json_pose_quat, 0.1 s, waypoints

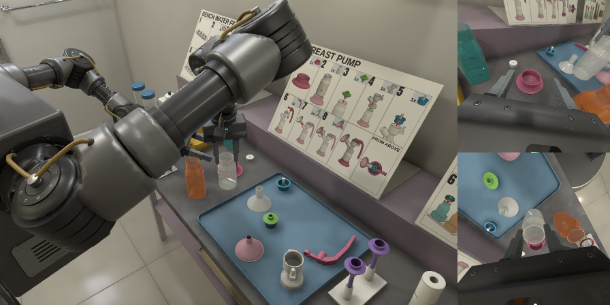R 501 -123 161, -1 0 -100, -78 63 1, 40. L 571 18 85, 52 -77 -38, -83 -56 0, 75. Base. Camera -8 -644 710, 57 57 -59, 68 -74 -6
{"right": {"position": [0.501, -0.123, 0.161], "rotation": [0.002, 0.430, -0.903, -0.004], "gripper": 0.040}, "left": {"position": [0.571, 0.018, 0.085], "rotation": [0.261, 0.733, -0.390, 0.492], "gripper": 0.075}, "base": [0.000, 0.000, 0.000]}

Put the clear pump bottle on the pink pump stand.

{"right": {"position": [0.554, -0.086, 0.161], "rotation": [0.001, 0.474, -0.881, -0.002], "gripper": 0.030}}
